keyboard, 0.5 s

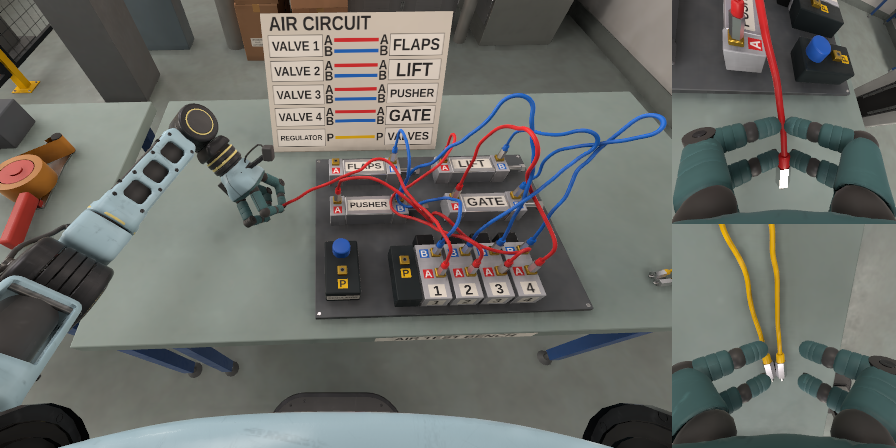R 680 553 237, 9 100 0, 6 -1 -100, 26, tips 19 -21 110, 19 21 109, -19 21 109, -19 -21 109. L -115 528 358, 60 72 -34, -11 -35 -93, 1, tips 19 7 109, 19 -10 109, -19 -10 109, -19 11 109. Base. Head 0 57. Camera 1411, 0 84 54, 100 0 0

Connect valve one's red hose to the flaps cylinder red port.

R> x1 L> a3 r88 w18 i6 q7 l13 x1
